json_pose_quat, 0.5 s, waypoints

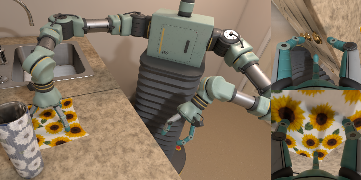R 558 -364 13, 0 1 -100, -75 66 0, 142, tips 0 -83 146, 72 41 146, -71 41 147. L 436 85 13, 41 -41 -82, 58 -58 58, 69, tips 0 43 147, 37 -21 147, -37 -21 147. Camera 947 63 547, -79 -22 -58, -33 94 10
{"right": {"position": [0.558, -0.364, 0.013], "rotation": [0.003, -0.415, 0.910, 0.001], "gripper": 0.142, "thumb": [0.000, -0.083, 0.146], "index": [0.072, 0.041, 0.146], "middle": [-0.071, 0.041, 0.147]}, "left": {"position": [0.436, 0.085, 0.013], "rotation": [0.279, 0.880, 0.366, 0.116], "gripper": 0.069, "thumb": [0.000, 0.043, 0.147], "index": [0.037, -0.021, 0.147], "middle": [-0.037, -0.021, 0.147]}}

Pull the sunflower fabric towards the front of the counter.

{"right": {"position": [0.481, -0.283, 0.009], "rotation": [0.001, -0.404, 0.915, 0.001], "thumb": [0.000, -0.082, 0.147], "index": [0.071, 0.041, 0.147]}, "left": {"rotation": [0.278, 0.880, 0.367, 0.115], "gripper": 0.070}}
